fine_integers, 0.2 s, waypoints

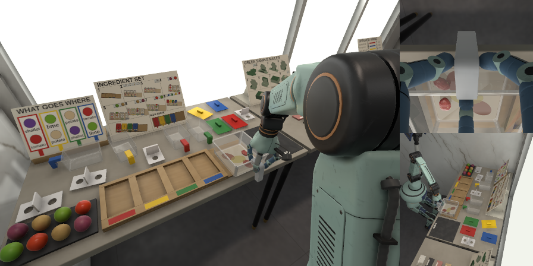R 363 -248 70, 0 0 -100, 52 85 0, 42, tips 0 -24 147, 20 12 147, -35 20 147. Base. Head -28 36. Camera 55 168 557, 71 -38 -59, -47 -88 0
36277,-24754,6996,8475,30228,5,4216,0,-2364,14663,2038,1194,14688,-3476,1978,14686,0,0,0,-4945,6280

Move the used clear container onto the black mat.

36278,-24754,6995,8474,30228,6,3594,0,-1716,14665,1841,1040,14706,-3497,1942,14681,0,0,0,-4945,6280
